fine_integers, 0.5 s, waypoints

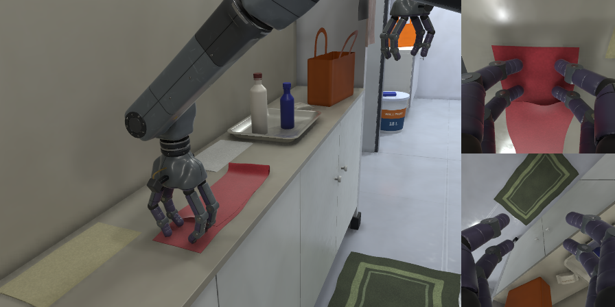R 644 -40 1124, 0 0 -100, 0 100 0, 79, tips 22 -49 176, 22 49 176, -22 49 176, -22 -49 176. L 324 773 864, 1 0 -100, 72 70 0, 44, tips 23 32 176, 22 -31 175, -22 -32 176, -22 32 176. Camera -434 884 1320, 89 -26 -36, -31 -95 -7
64386,-3985,112367,1,-31408,-10,7932,2211,-4942,17585,2211,4910,17579,-2211,4910,17579,-2211,-4910,17581,32355,77344,86361,12235,28874,-5,4369,2275,3169,17577,2211,-3120,17549,-2211,-3166,17608,-2211,3167,17562

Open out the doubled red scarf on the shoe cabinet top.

64391,-3918,112364,1,-31413,5,7991,2211,-4970,17587,2211,4964,17551,-2211,4964,17551,-2211,-4963,17552,25936,83373,86147,12157,29042,-4,4571,2175,3170,17577,2211,-3320,17649,-2211,-3196,17641,-2211,3189,17620
